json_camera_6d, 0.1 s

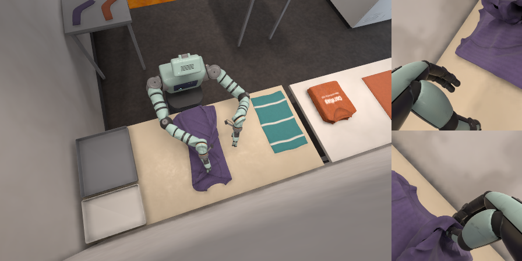R 84 268 1318, 5 55 83, 29 79 -54, 0, tips 14 38 102, 17 50 105, 2 49 104. L 273 75 1372, -2 34 94, -4 -94 34, 57, tips 13 -4 104, 18 -74 105, 4 -74 105. Base. Camera 1430, 3 -34 -94
{"right": {"position": [0.084, 0.268, 1.318], "rotation": [0.957, -0.263, 0.123, 0.287, 0.790, -0.542], "gripper": 0.000, "thumb": [0.014, 0.038, 0.102], "index": [0.017, 0.050, 0.105], "middle": [0.002, 0.049, 0.104]}, "left": {"position": [0.273, 0.075, 1.372], "rotation": [-0.999, 0.032, -0.036, -0.042, -0.938, 0.343], "gripper": 0.057, "thumb": [0.013, -0.004, 0.104], "index": [0.018, -0.074, 0.105], "middle": [0.004, -0.074, 0.105]}, "base": [0.000, 0.000, 0.000]}

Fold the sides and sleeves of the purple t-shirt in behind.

{"right": {"position": [0.098, 0.270, 1.332], "rotation": [0.964, -0.239, 0.115, 0.262, 0.797, -0.544], "gripper": 0.000, "thumb": [0.018, 0.063, 0.086], "index": [0.016, 0.027, 0.094], "middle": [0.004, 0.039, 0.100]}, "left": {"position": [0.273, 0.075, 1.372], "rotation": [-0.999, 0.032, -0.035, -0.042, -0.938, 0.343], "gripper": 0.057, "thumb": [0.013, -0.005, 0.104], "index": [0.018, -0.074, 0.105], "middle": [0.004, -0.075, 0.105]}, "base": [0.000, 0.000, 0.000]}
